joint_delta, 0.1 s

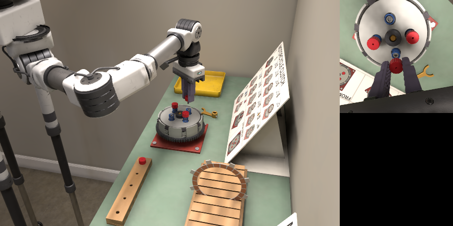R joints 38 94 -80 107 -83 99 -158, 696 132 149, 0 0 -100, -75 66 0, 20. Torso joints 643. Base. Camera 895 -813 685, -23 82 -53, 97 25 -3

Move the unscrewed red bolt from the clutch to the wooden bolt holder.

R542514516528523506625480
